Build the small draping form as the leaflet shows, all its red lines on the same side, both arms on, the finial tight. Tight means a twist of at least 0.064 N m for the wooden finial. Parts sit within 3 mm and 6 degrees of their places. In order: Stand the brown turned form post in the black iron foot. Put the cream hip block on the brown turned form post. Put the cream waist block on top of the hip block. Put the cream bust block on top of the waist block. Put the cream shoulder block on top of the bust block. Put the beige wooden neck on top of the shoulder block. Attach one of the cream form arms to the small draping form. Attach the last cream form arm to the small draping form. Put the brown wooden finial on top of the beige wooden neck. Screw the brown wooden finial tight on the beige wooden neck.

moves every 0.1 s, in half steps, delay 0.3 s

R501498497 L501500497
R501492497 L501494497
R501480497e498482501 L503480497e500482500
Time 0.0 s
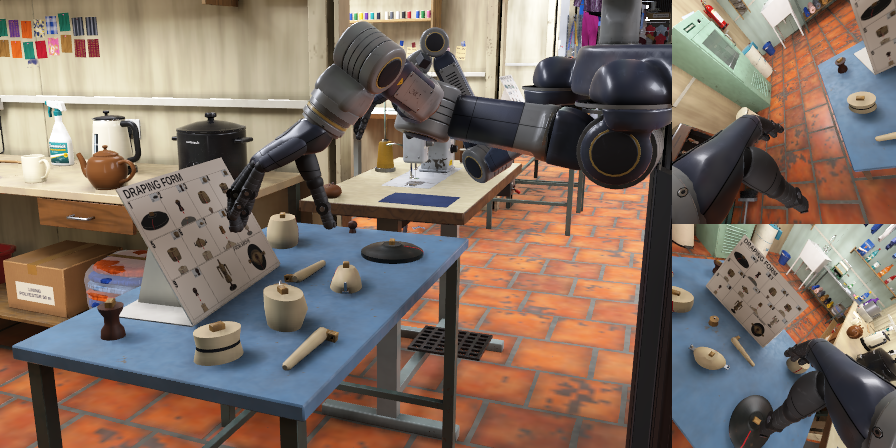C514 R528552665500600500400500508096t515488623i521606624m504606625r487607622l472604602e590567666 L481558476500600500600500492096t515512623i521394624m504394625r487393622l472396602e536527536

R503464497e498466501 L503464497e500466500
R503450497e496454501 L502452499e499458498
R503452497e496456501 L502454499e499460498
R501458497e498460501 L501458497e499462498
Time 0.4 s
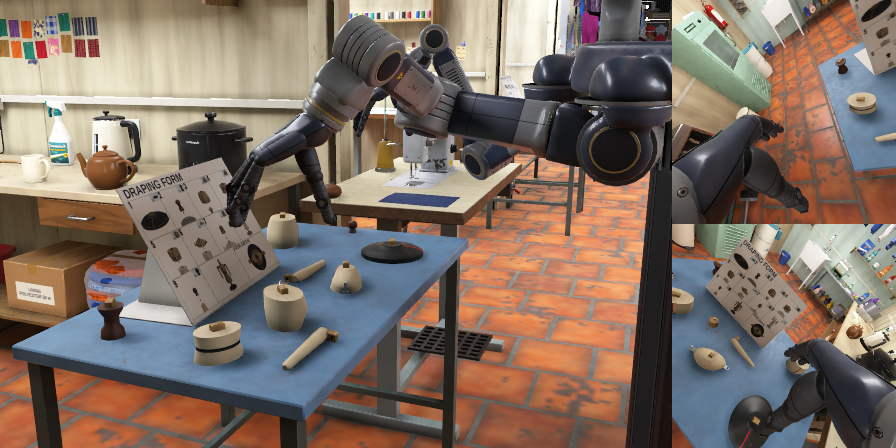C514 R528547665500600500400500508096t515488623i521606624m504606625r487607622l472604602e590563667 L481553476500600500600500492096t515512623i521394624m504394625r487393622l472396602e537523536

R502464499e499464498 L501464497e499466498
R502462499e499464498 L503464497e500464500
R503468497e503470497 L503470497e501466502
Re503484497 Le501478502
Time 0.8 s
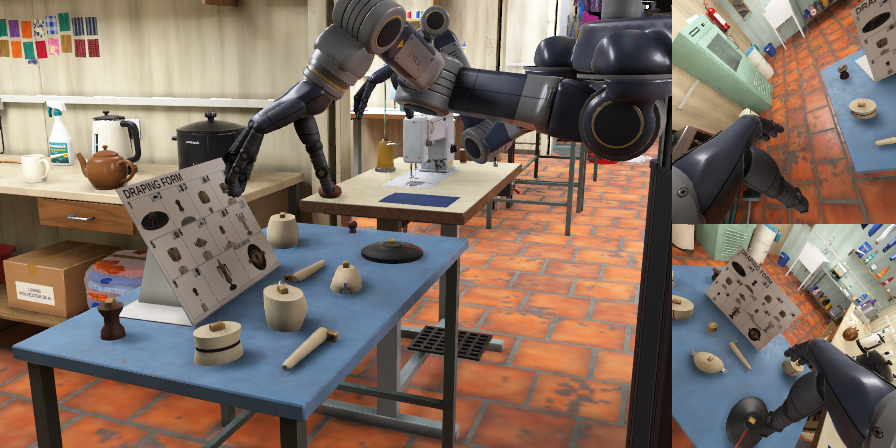C514 R528538665500600500400500508096t515488623i521606624m504606625r487607622l472604602e589554667 L481544476500600500600500492096t515512623i521394624m504394625r487393622l472396602e536514535

R501496497
L502500499
hold
hold
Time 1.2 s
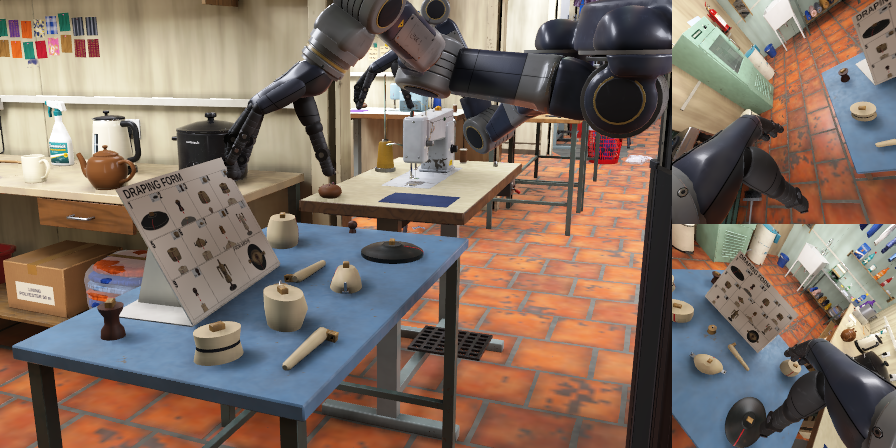C514 R528534665500600500400500509096t515488623i521606624m504606625r487607622l472604602e590550666 L481540475500600500600500492096t515512623i521394624m504394625r487393622l472396602e537509536

hold
L502498493
L497496484499498503500
L490492472496496506500e485516482
L485488456494494508500e478526472
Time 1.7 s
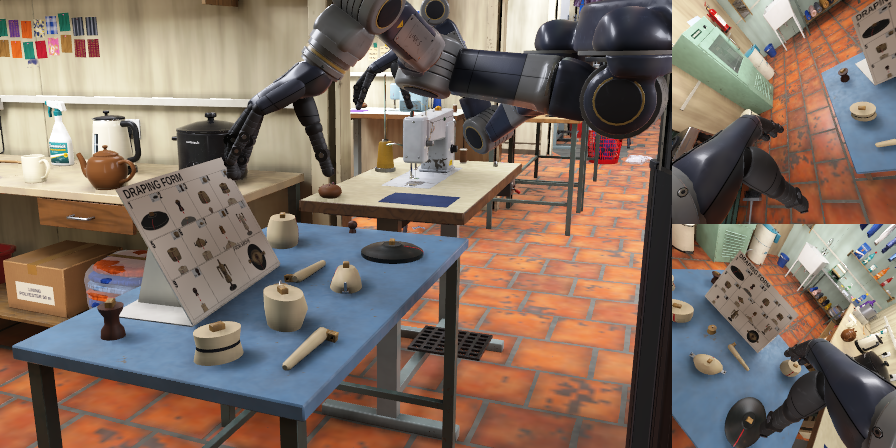C514 R528534665500600500400500509096t515488623i521606624m504606625r487607622l472604602e590550666 L481540476500600500600500492096t515512623i521394624m504394625r487393622l472396602e536509536

L480486441493492511500e475530462
L478484429490492514500e473532452
L479482418488492515500e469542441
L479482412485492513500e470550430
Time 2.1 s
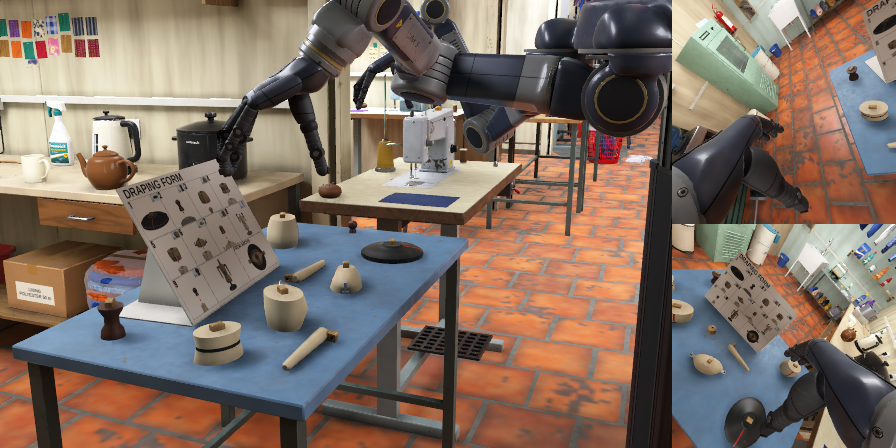C514 R528534665500600500400500509096t515488623i521606624m504606625r487607622l472604602e590550666 L478538469496600497600504495096t515512623i521394624m504394625r487393622l472396602e532514530

L482488403485492513500e474552418
L486498397485494511500e480558408
L491502393487494511500e487558405
L498518393488496508500e497566398
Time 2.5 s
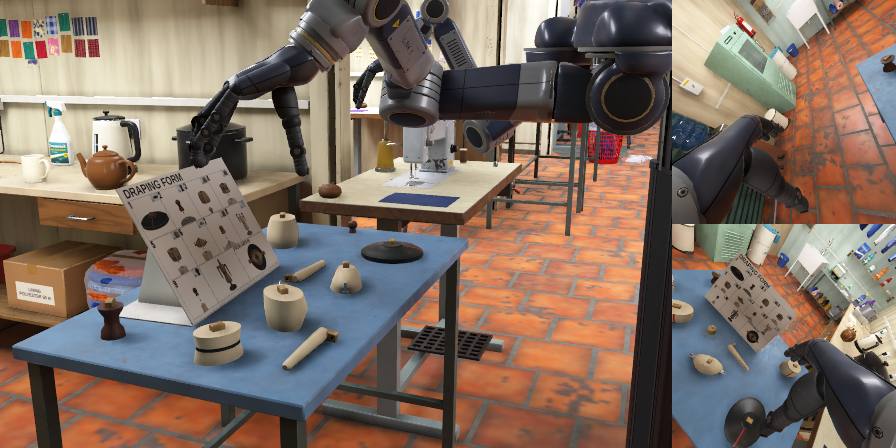C514 R528534665500600500400500509096t515488623i521606624m504606625r487607622l472604602e590550666 L472535450487598486599514500096t515512623i521394624m504394625r487393622l472396602e526524514

L504528393489498506500e508566392
L514544396494498502500e522568391
L523560399e534568394
L533572404504500499500e546566398
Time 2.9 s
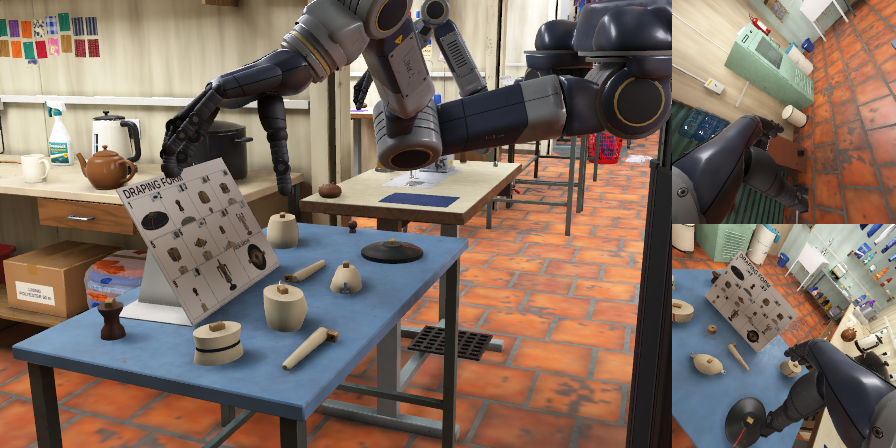C514 R528534665500600500400500509096t515488623i521606624m504606625r487607622l472604602e590550666 L470536427481595476598520502096t515512623i521394624m504394625r487393622l472396602e525537492

L542586412507500496500e557564405
L551594420511500496500e564562415
L559602432515500495500e571558428
L564608445515502493500e574556439
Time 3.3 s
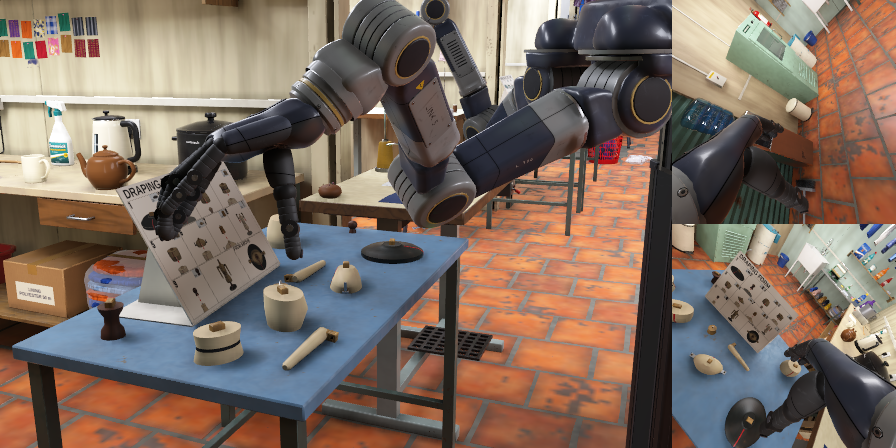C514 R528534664500600500400500509096t515488623i521606624m504606625r487607622l472604602e590550666 L475550405483596476598518503096t515512623i521394624m504394625r487393622l472396602e535551469

L564612459511506490500e576552451
L563614475511510488500e576548462
L559608488509512489500e570542475
L554600499509510490500e562536483
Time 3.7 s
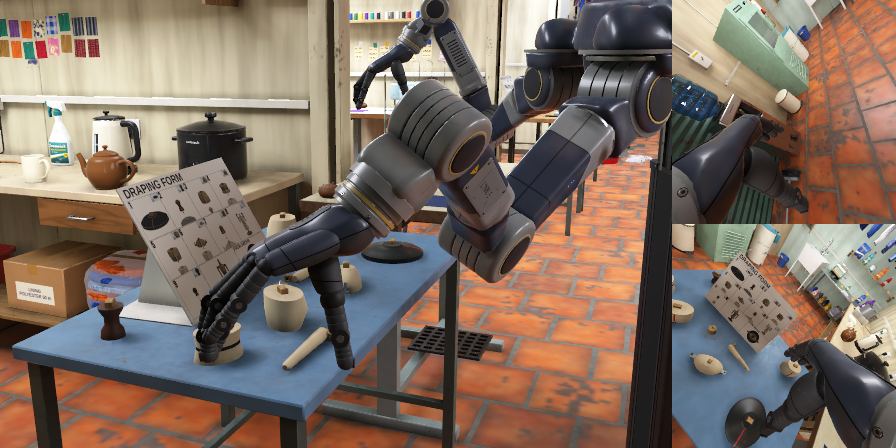C514 R528534664500600500400500508096t515488623i521606624m504606625r487607622l472604602e590550666 L488574392489598486599512503096t515512623i521394624m504394625r487393622l472396602e551563455

L550588504509508490500e553530488
L544574506508508493500e544524494
L536560507509506495500e533518497
L528544508508504497500e525512498
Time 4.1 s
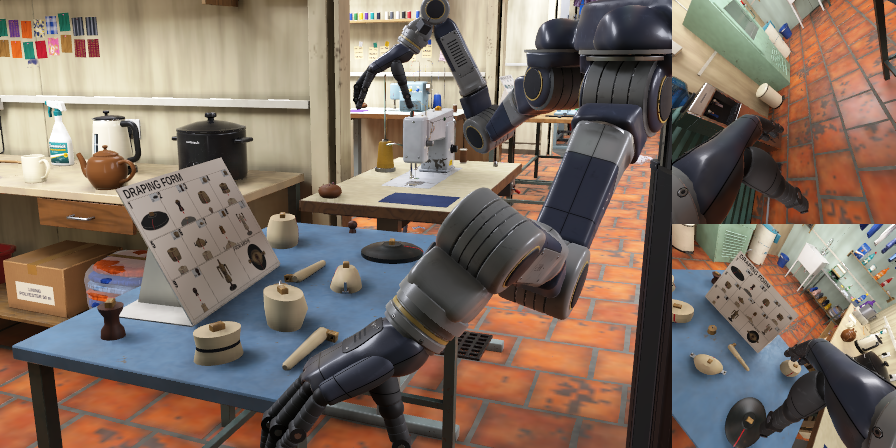C514 R528534664500600500400500509096t515488623i521606624m504606625r487607622l472604602e590550666 L501597390496600494600503496096t515512623i521394624m504394625r487393622l472396602e565571451

L519526506504502499500e517508501
L509510503
hold
hold
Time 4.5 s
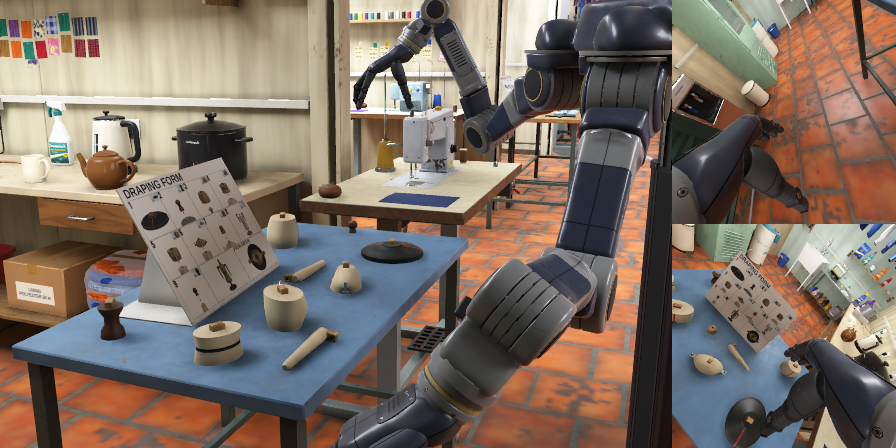C514 R528534664500600500400500508096t515488623i521606624m504606625r487607622l472604602e590550666 L508609392500600500600500492096t515512623i521394624m504394625r487393622l472396602e571575451

hold
hold
hold
L503498501
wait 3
L502496499
L499492498
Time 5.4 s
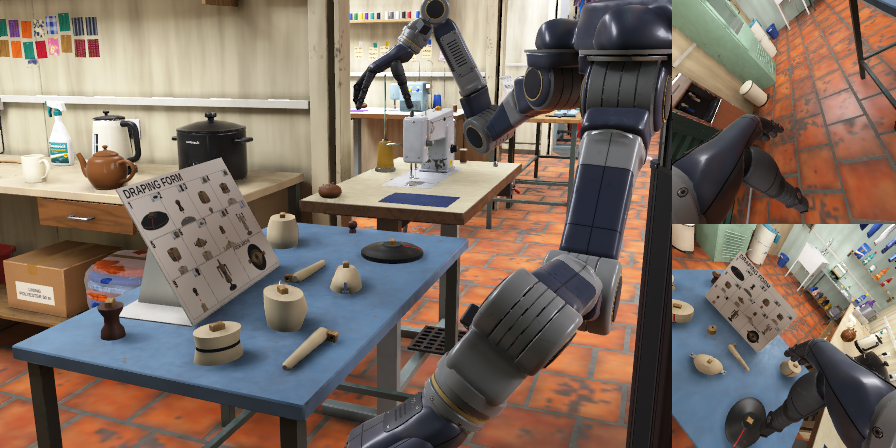C514 R528534664500600500400500509096t515488623i521606624m504606625r487607622l472604602e590550666 L509610392500600500600500492096t515512623i521394624m504394625r487393622l472396602e571575451

L494486494499500503500e503494491
L489478491495502504500e510492486
L486468490493502504500e513490481
L484462489494502506500e516488478
L482460489492502507500e519486475
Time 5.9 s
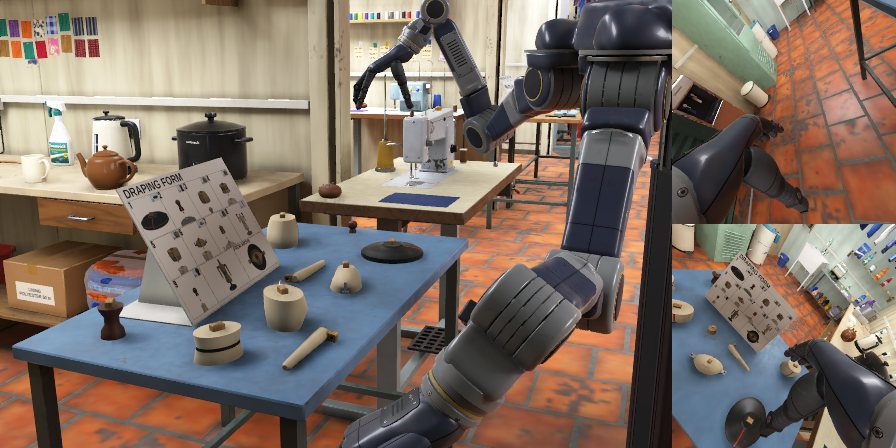C514 R528534664500600500400500509096t515488623i521606624m504606625r487607622l472604602e590550666 L507607391499600498600501491096t515512623i521394624m504394625r487393622l472396602e572574449

L480458492492502507500e522482471
L482460496494502506500e528480470
L486464496496502506500e529476467
L490472501497504505500e533474468
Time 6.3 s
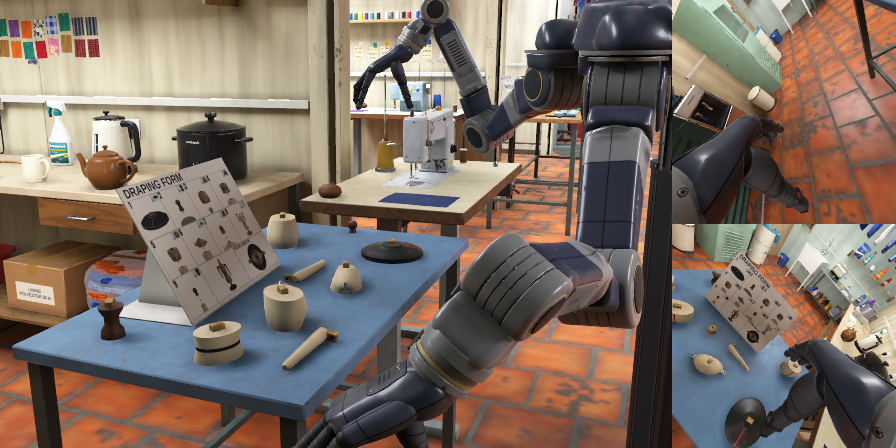C514 R528534664500600500400500509096t515488623i521606624m504606625r487607622l472604602e590550666 L502599388494600492599505489096t515512623i521394624m504394625r487393622l472396602e576570443

L495480504e536474469
L500488506500502500500e536474469
L507498508504500499500e537472471
L513506508505500496500e538472475
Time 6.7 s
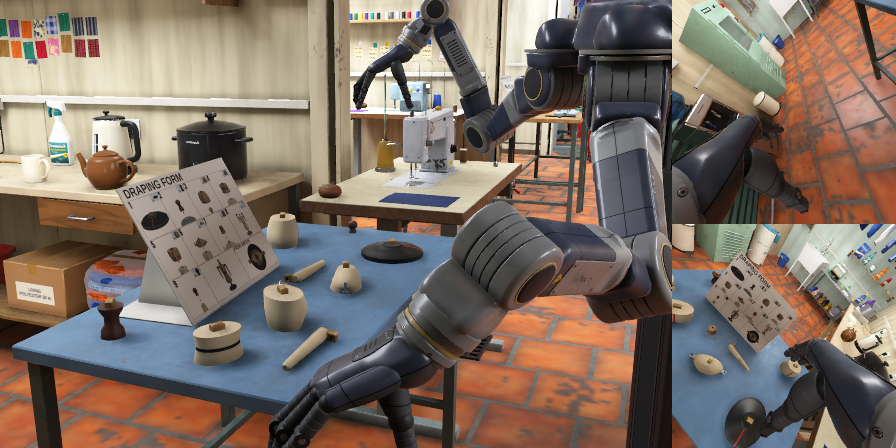C514 R528534664500600500400500509096t515488623i521606624m504606625r487607622l472604602e590550666 L499593388491599490599508487096t515512623i521394624m504394625r487393622l472396602e583565436

L518512509505498496500e537472477
L522516508507498496500e534474482
L525518506509496495500e530476483
L525520506508496493500e527478487
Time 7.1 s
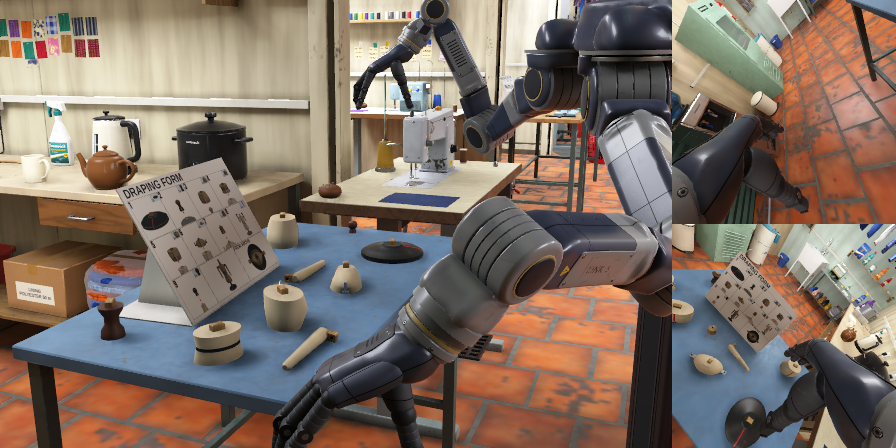C514 R528534664500600500400500509096t515488623i521606624m504606625r487607622l472604602e590550666 L502594390494600493599505488096t515512623i521394624m504394625r487393622l472396602e592559431

L523518505506496494500e522482490
L520512504505496496500e516486492
L516510503e511492496
L509506501502500499500e504494499
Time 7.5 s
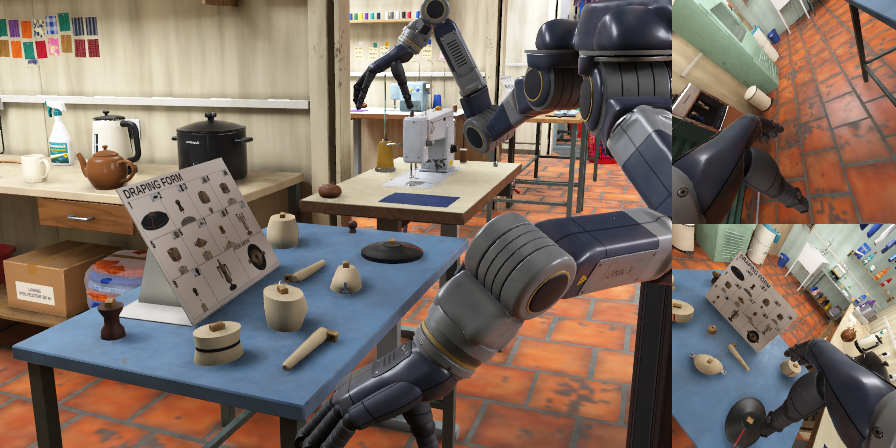C514 R528534664500600500400500509096t515488623i521606624m504606625r487607622l472604602e590550666 L507598392499600498600501491096t515512623i521394624m504394625r487393622l472396602e598554428

L504502501502500499500e499498498
hold
hold
hold
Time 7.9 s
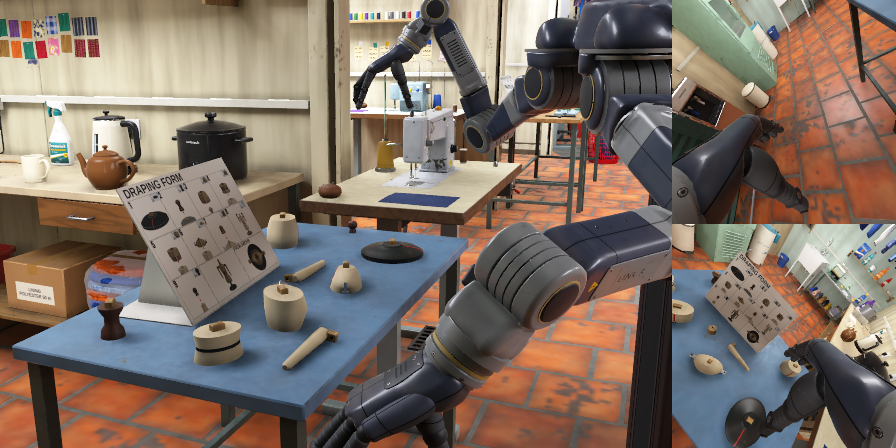C514 R528534664500600500400500509096t515488623i521606624m504606625r487607622l472604602e590550666 L509600392500600500600500492096t515512623i521394624m504394625r487393622l472396602e600553427

hold
R494504496500498500500
R473514482500494500500e491502497
R448526465502488499500e485504492
R427540446503482501500e477506489
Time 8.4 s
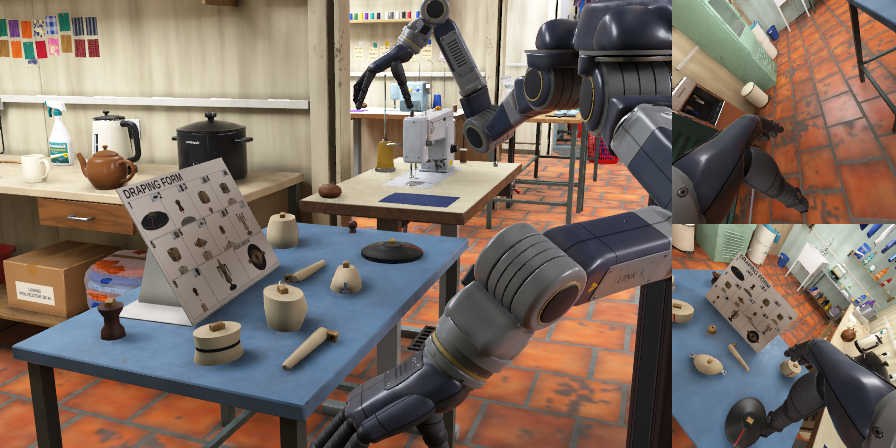C514 R528534664500600500400500508096t515488623i521606624m504606625r487607622l472604602e589550666 L509600392500600500600500492096t515512623i521394624m504394625r487393622l472396602e600553427

R413554424503476501500e470510485
R406568403503472501500e465512482
R405580382501468502500e461510479
R414592364500466500500e460512475
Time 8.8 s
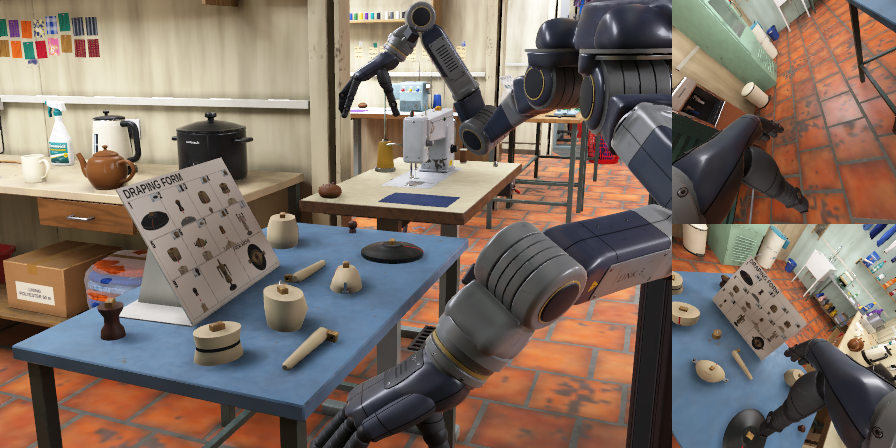C514 R514541655500600502400500497096t515488623i521606624m504606625r487607622l472604602e585551664 L509600392500600500600500492096t515512623i521394624m504394625r487393622l472396602e599553427

R429598353499464503500e459512474
R448602346499464503500e461514473
R469600350498466501500e463512472
R486592363496470501500e470510474
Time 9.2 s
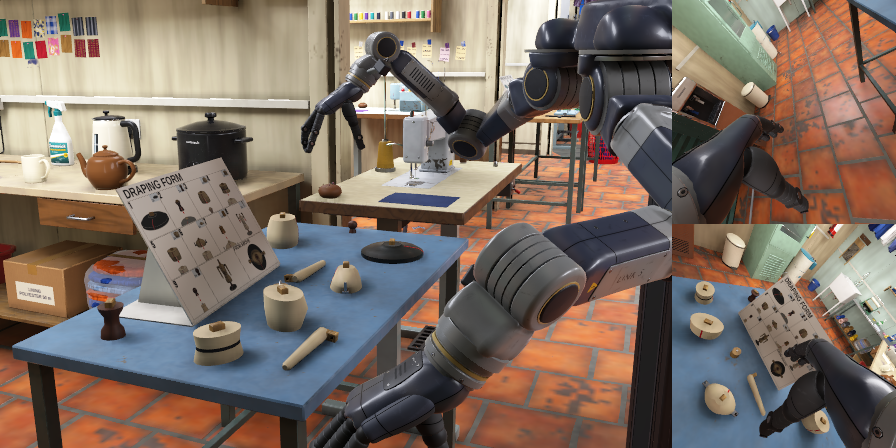C514 R494560628501600503404502473096t515488623i521606624m504606625r487607622l472604602e576553659 L509600392500600500600500492096t515512623i521394624m504394625r487393622l472396602e600553427

R501582384496474501500e475510477
R509566408496478501500e481510481
R510546435496484501500e487506485
R509526463496492501500e493504492
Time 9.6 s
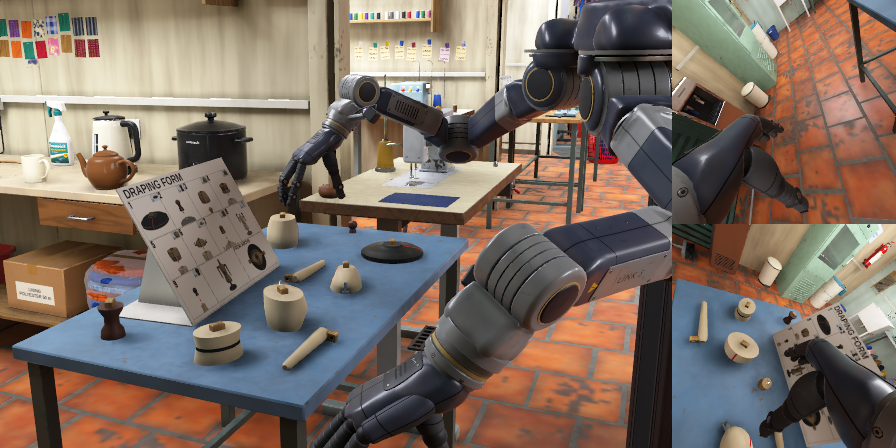C514 R488581597500600502413501451096t515488623i521606624m504606625r487607622l472604602e568555653 L509600392500600500600500492096t515512623i521394624m504394625r487393622l472396602e600553427

R506510485
hold
hold
hold
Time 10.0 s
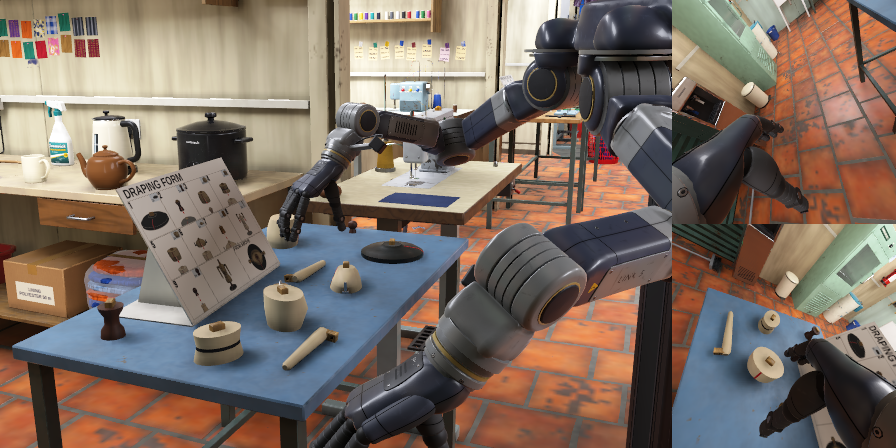C514 R489590585500600500418500443096t515488623i521606624m504606625r487607622l472604602e567556651 L509600392500600500600500492096t515512623i521394624m504394625r487393622l472396602e600553427

hold
hold
R503498503
R504498505
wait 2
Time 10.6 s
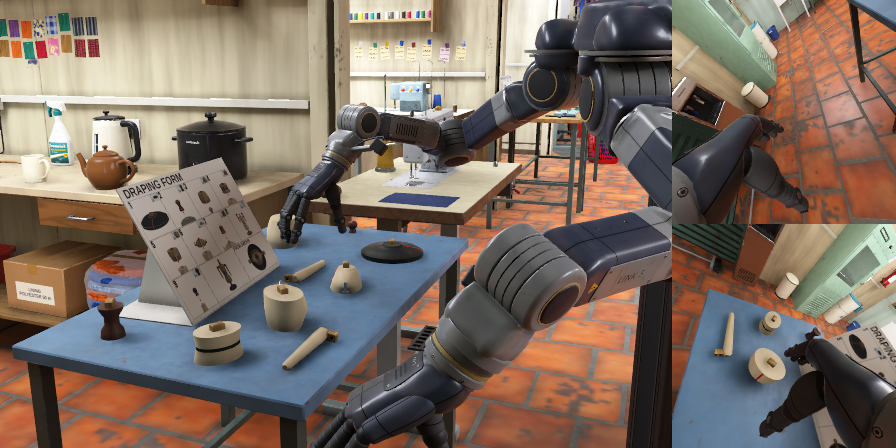C514 R490590585500600500418500443096t515488623i521606624m504606625r487607622l472604602e567556652 L509600392500600500600500492096t515512623i521394624m504394625r487393622l472396602e600553427

hold
B502499497
B508495489
B516490477
B523485464
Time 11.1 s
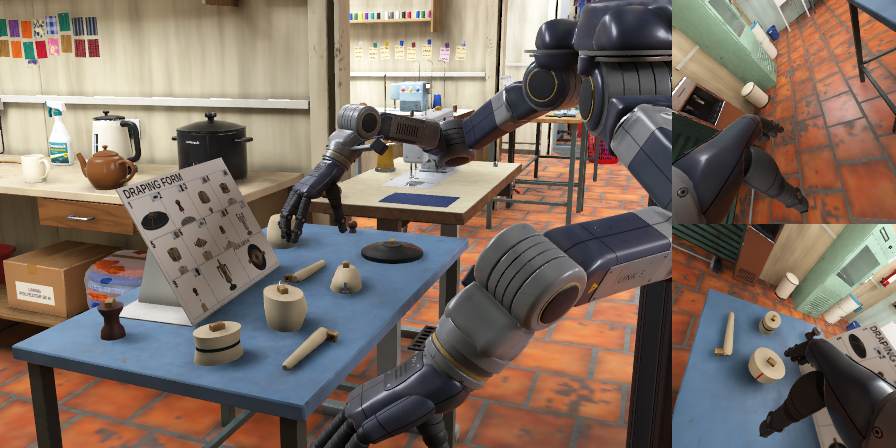C514 R490590585500600500418500443096t515488623i521606624m504606625r487607622l472604602e567556652 L509600392500600500600500492096t515512623i521394624m504394625r487393622l472396602e599553427

B530480453
B537475443
B542471435
B545468430
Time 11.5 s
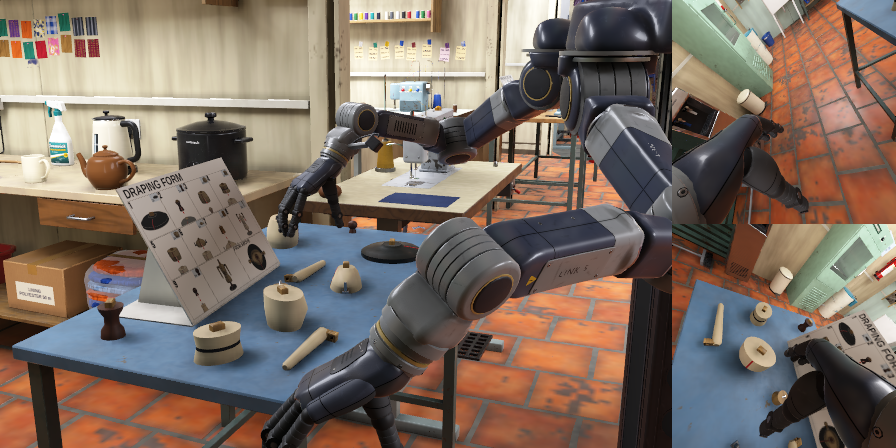C514 R486589601500600500414500450096t515488623i521606624m504606625r487607622l472604602e569556664 L489600407500600501599500483096t515512623i521394624m504394625r487393622l472396602e578553437

B548466426
R504498501 B549466424
B548466424
B546467426
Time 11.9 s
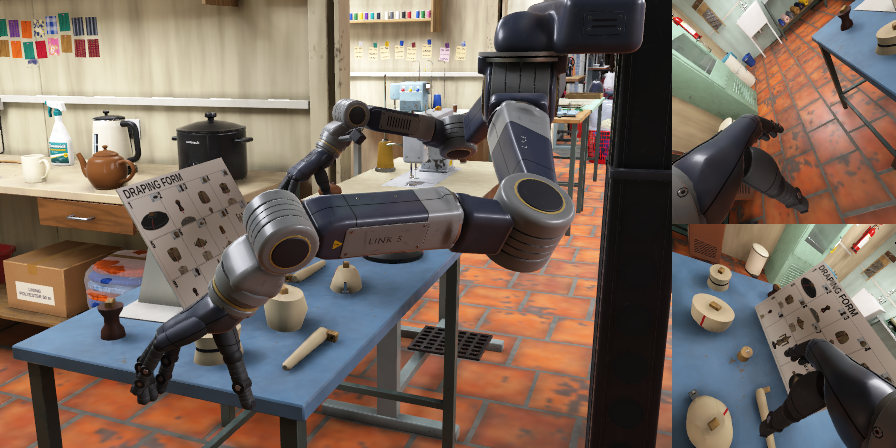C514 R483590643500600500405500468096t515488623i521606624m504606625r487607622l472604602e578556689 L447600453500600500593500464096t515512623i521394624m504394625r487393622l472396602e539553465

B544469431
B540472438
B535476447
B528481456
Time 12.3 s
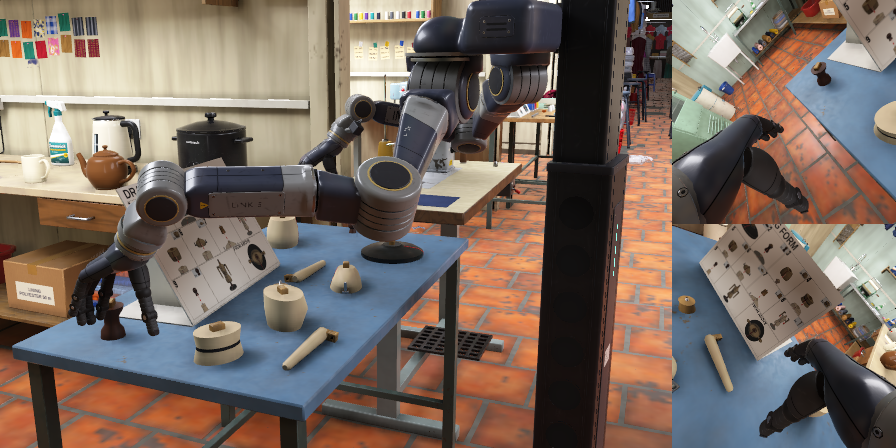C514 R490590690500600500400500491096t515488623i521606624m504606625r487607622l472604602e593556712 L412600512501600500583500444096t515512623i521394624m504394625r487393622l472396602e505553502

B521487467
B513492479
hold
hold
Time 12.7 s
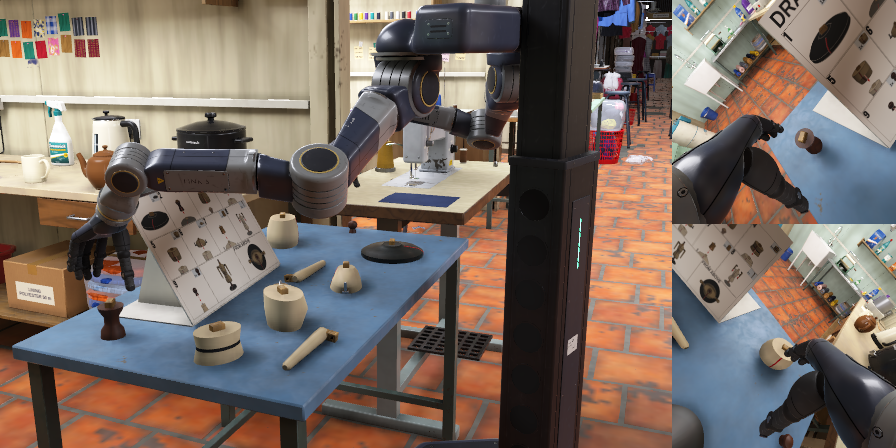C514 R501590720500600500400500506096t515488623i521606624m504606625r487607622l472604602e604556725 L396600557500600500573499432096t515512623i521394624m504394625r487393622l472396602e489553529

hold
hold
hold
hold
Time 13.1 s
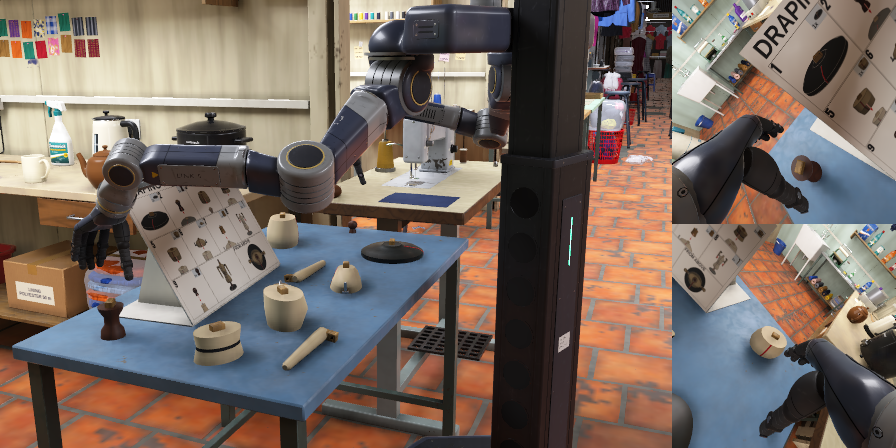C514 R503589723500600500400500508096t515488623i521606624m504606625r487607622l472604602e605556726 L395600563500600500571500430096t515512623i521394624m504394625r487393622l472396602e487553532

hold
hold
hold
hold
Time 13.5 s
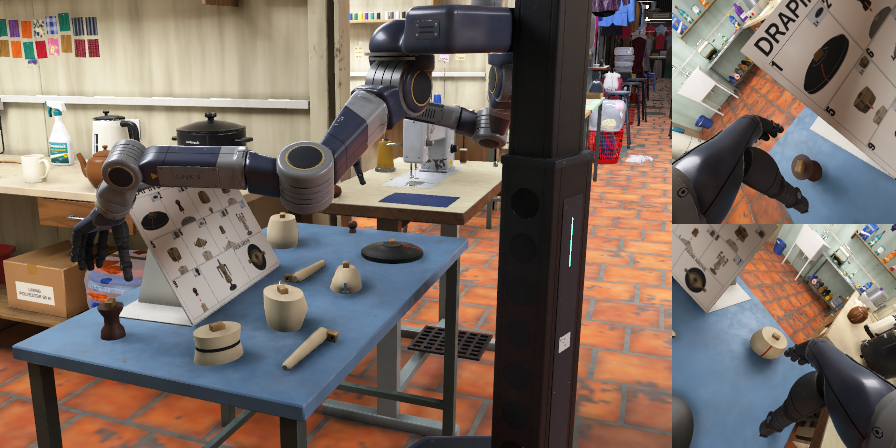C514 R503590724500600500400500508096t515488623i521606624m504606625r487607622l472604602e605556726 L394600563500600500571500430096t515512623i521394624m504394625r487393622l472396602e487553532

L498494501t500496501i500504501m500504500r500504500l500503502
L496494499t500489501i500512501m500512500r500512500l500509505
L493514498i500513501m500512500r500512500
L493540498t500494500i500504500m500505500r500505500l500504502
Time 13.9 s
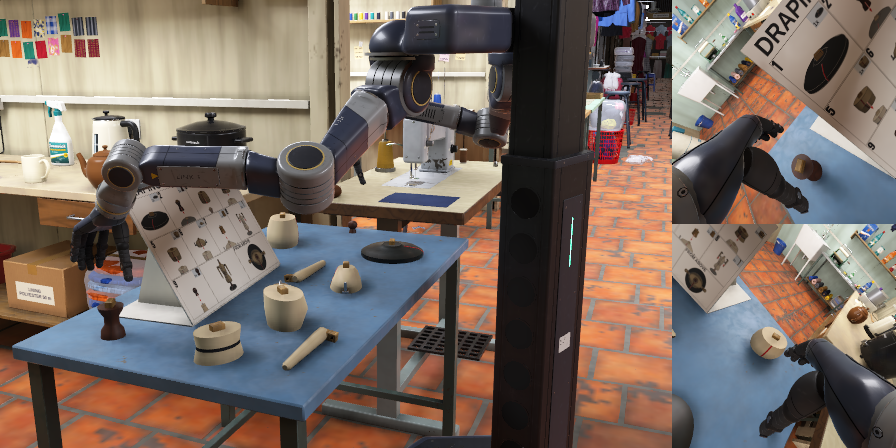C514 R503590724500600500400500508096t515488623i521606624m504606625r487607622l472604602e605556726 L394600563500600500571500430096t515512623i521394624m504394625r487393622l472396602e487553532

L496548499t500496500i500503500m500504500r500504500l501503501
L497542499500502500500t500492501i500504500
L499522498t500497500i500502500
L503506501t500492500i500502500m500502500
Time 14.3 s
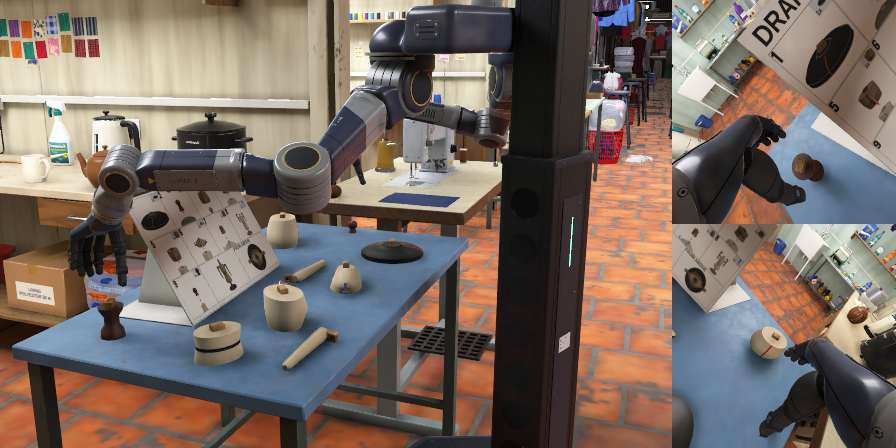C514 R503590724500600500400500508096t515488623i521606624m504606625r487607622l472604602e605556726 L392606563501600500571500430081t515501624i521406626m504405625r488404622l472404607e485555535

L504498501t500502500i500499500m500501500l500501501
Lt500503500
Ll500500501
hold
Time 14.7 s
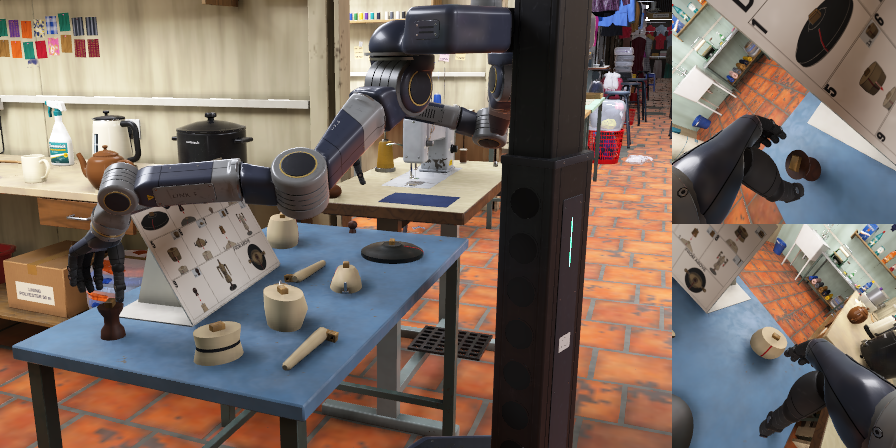C514 R503590724500600500400500508096t515488623i521606624m504606625r487607622l472604602e605556726 L392610563501600500571500429070t515494625i521409626m504408625r488407622l473406607e485556536

L504506501
L506518500501498502500
L506528498499496503500
L504528499
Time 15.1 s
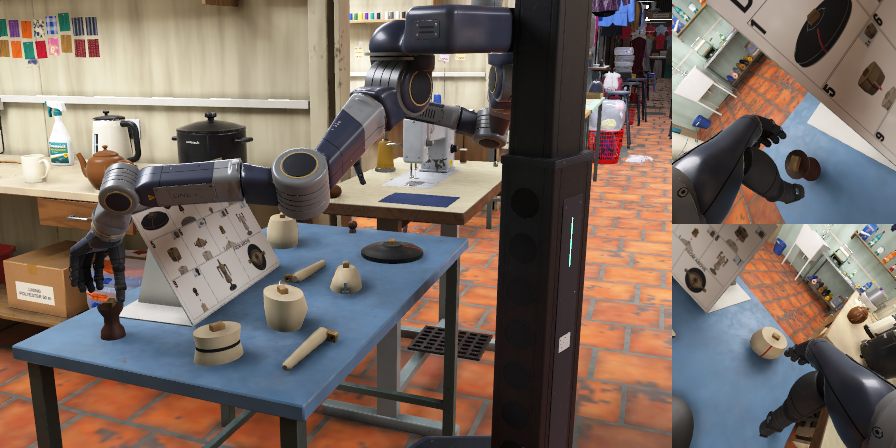C514 R503590724500600500400500508096t515488623i521606624m504606625r487607622l472604602e605556726 L392610563501600500571500429074t515498625i521409626m504408625r488407622l473407608e485557536

L504524501t500493500i500507500m500508500r500508500l500509501
L503514501500500500500t500489500i500511500m500512500r500512500l500512501
L503506501t500489500i500511500m500512500r500512500l500513500
Lt500490500i500511500m500512500r500512500l500511500
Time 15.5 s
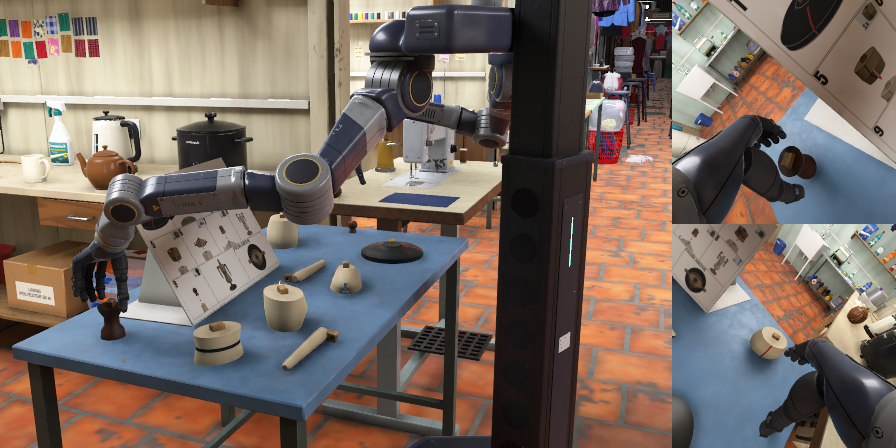C514 R503590724500600500400500508096t515488623i521606624m504606625r487607622l472604602e605556726 L393616562500600500572500431074t515498625i521409626m504409625r488408622l473408608e486560537

Lt500490500i500512500m500512500r500512500l500505500
Lt500491500i500507500m500505500r500507500l500505500
Lt500499500i500506500r500505500l500504500
Lt500495499i500503499m500502499r500504500l500505500
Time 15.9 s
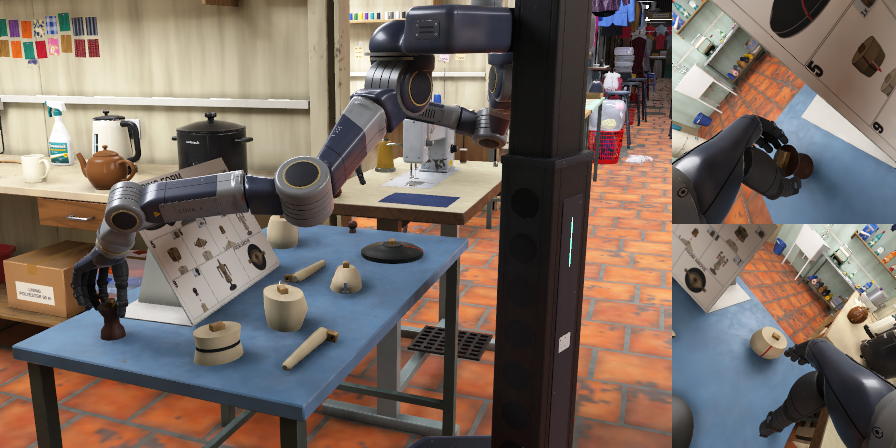C514 R503590724500600500400500508096t515488623i521606624m504606625r487607622l472604602e605556726 L393618563500600500572500431046t515485625i521423626m504424625r488423622l473425609e486560538

L502494499t501488497i500507498m500505498e496492495
L506472498t501486497
L515446495t501485497i500509498m500506499r500503500l500503500
L540430493500502500500
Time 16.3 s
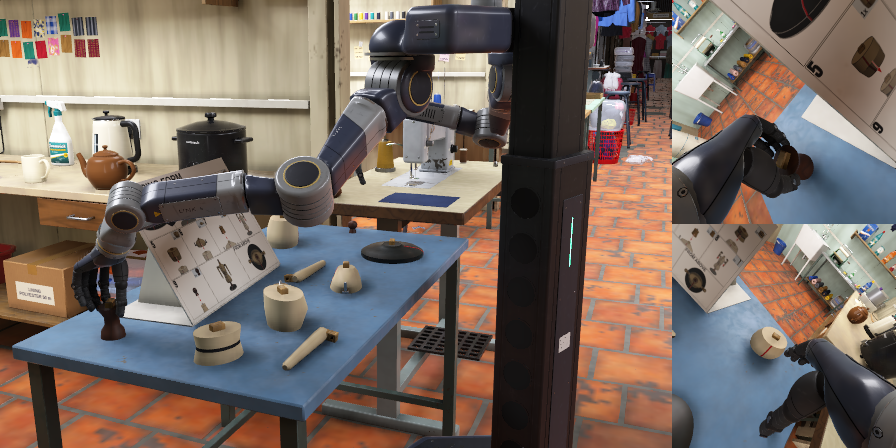C514 R503590724500600500400500508096t515488623i521606624m504606625r487607622l472604602e605556726 L393618563500600500572500431040t515483625i521428626m504427625r488431622l473430609e486559537

L566430488
L585442490502502499500t500486498e570502457
L597458499502504499500t500484497i499510498m501507498e576526476
L595472519t501481496i499511498m501508498e565580529
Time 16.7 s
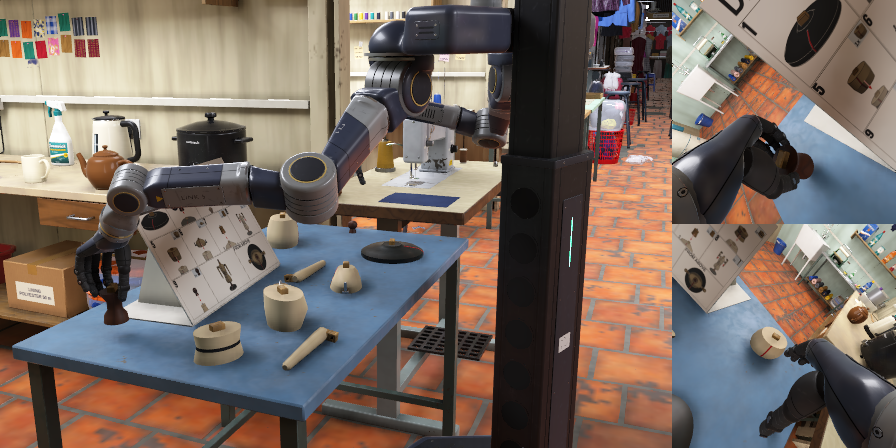C514 R503590724500600500400500508096t515488623i521606624m504606625r487607622l472604602e605556726 L398607561500600500571500430038t516481624i522428625m504428626r488434622l473433609e493558530

L587478534499504498500t501480496e548606573
L582486550i499511498m500508498e537596585
L582492567499502498500e535580585
L577496579e530570589
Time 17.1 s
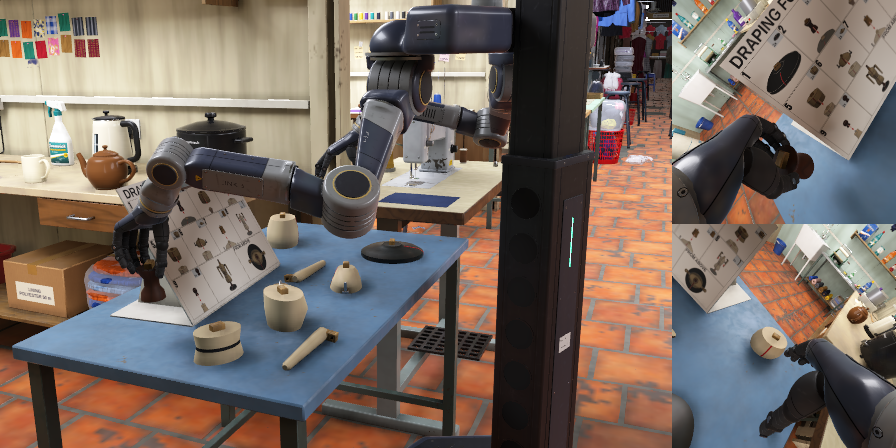C514 R503590723500600500400500508096t515488623i521606624m504606625r487607622l472604602e605556726 L418598563499600500570501429038t515481624i522429625m504428626r488435622l473433609e508572534

L570498584501502497500e526558595
L566500590501504497500e522548598
L563500593e526538597
L561502593499504498500e531528585
